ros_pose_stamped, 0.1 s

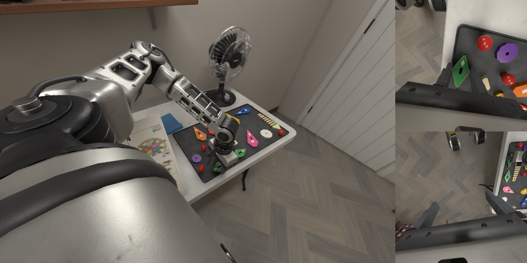R 384 -121 1139, 0 0 -100, 0 100 0, 110. L 352 225 763, 0 0 -100, 20 98 0, 41. Base. Head 49 46. Camera 93 61 1267, 46 52 -72, 75 -66 0
right_pose: {position: {x: 0.3843, y: -0.1206, z: 1.1386}, orientation: {x: 0.000, y: 1.000, z: 0.000, w: 0.000}}
right_gripper: {position: 0.1100}
left_pose: {position: {x: 0.3522, y: 0.2249, z: 0.7631}, orientation: {x: 0.098, y: 0.995, z: 0.001, w: 0.000}}
left_gripper: {position: 0.0408}
base: {forward: 0.0000, left: 0.0000, turn_left: 0.000}
head: {pan: 0.849, tilt: 0.800}

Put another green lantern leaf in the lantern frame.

right_pose: {position: {x: 0.3844, y: -0.1205, z: 1.1383}, orientation: {x: 0.000, y: 1.000, z: 0.000, w: 0.000}}
left_pose: {position: {x: 0.3516, y: 0.2241, z: 0.7621}, orientation: {x: 0.098, y: 0.995, z: 0.001, w: 0.001}}
left_gripper: {position: 0.0307}
base: {forward: 0.0003, left: 0.0000, turn_left: 0.000}
head: {pan: 0.848, tilt: 0.800}
